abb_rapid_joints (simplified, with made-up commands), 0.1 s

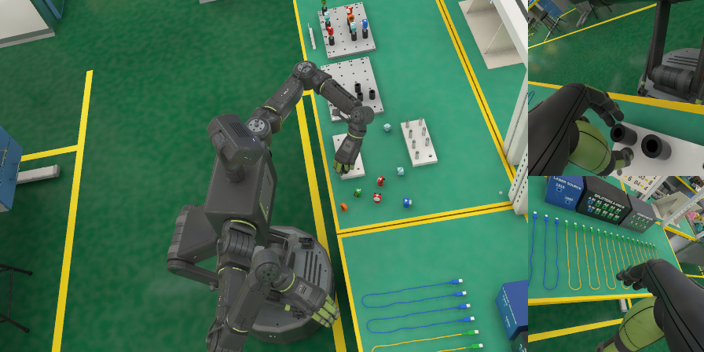R joints 141 81 -84 116 -88 115 -131, 318 -402 331, 0 0 -100, 94 -34 0, 96, tips 15 -12 123, 21 106 124, 4 106 125, -13 107 122, -28 104 102. L joints 83 68 -84 113 124 -82 -78, 333 229 53, 0 0 -100, 51 86 -1, 36, tips 15 -21 125, 24 -73 125, 6 -72 125, -10 -40 66, -22 -39 59. Torso joints 281. Camera 519 -871 1750, -24 51 -83, 97 15 -19
T_ROB_R: MoveAbsJ [141.4,81.4,-83.8,116.0,-88.3,115.3,-131.0], v10, fine, tool0;
T_ROB_R: g_MoveTo 96.0;
T_ROB_R: Set_thumb [15.0,-12.0,123.1];
T_ROB_R: Set_index [21.1,105.7,124.2];
T_ROB_R: Set_middle [4.0,106.2,125.3];
T_ROB_R: Set_ring [-12.5,106.7,121.6];
T_ROB_R: Set_little [-28.1,104.4,102.2];
T_ROB_L: MoveAbsJ [83.3,67.6,-84.0,112.7,123.9,-82.0,-78.1], v10, fine, tool0;
T_ROB_L: g_MoveTo 36.4;
T_ROB_L: Set_thumb [15.2,-21.2,124.6];
T_ROB_L: Set_index [23.6,-72.7,125.0];
T_ROB_L: Set_middle [6.3,-72.5,124.7];
T_ROB_L: Set_ring [-9.6,-40.2,65.9];
T_ROB_L: Set_little [-21.5,-38.6,59.4];
Set_torso [280.7];

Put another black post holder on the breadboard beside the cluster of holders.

T_ROB_L: MoveAbsJ [82.3,67.5,-84.3,112.5,123.1,-81.2,-78.8], v80, fine, tool0;
T_ROB_L: g_MoveTo 36.5;
T_ROB_L: Set_thumb [15.4,-21.2,124.7];
T_ROB_L: Set_index [23.6,-72.6,125.0];
T_ROB_L: Set_middle [6.4,-72.4,124.7];
T_ROB_L: Set_ring [-9.6,-40.2,65.4];
T_ROB_L: Set_little [-21.1,-38.4,59.4];
